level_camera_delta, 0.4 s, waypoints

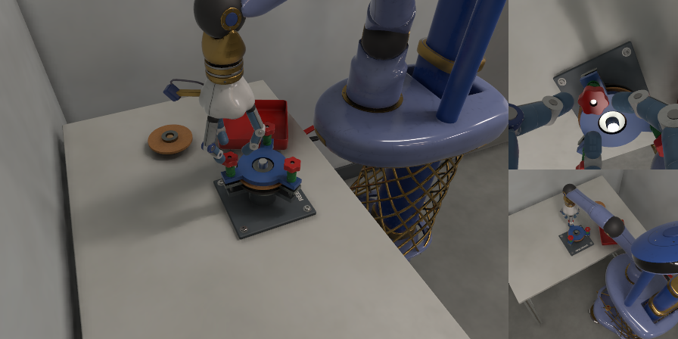R -51 479 565, 0 100 0, 55 0 83, 41, tips 0 -29 146, 25 14 147, -25 14 147. Camera 647, -1 69 73, 100 1 0

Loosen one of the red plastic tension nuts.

R498515500500500500492t500505500i494497500m506497500
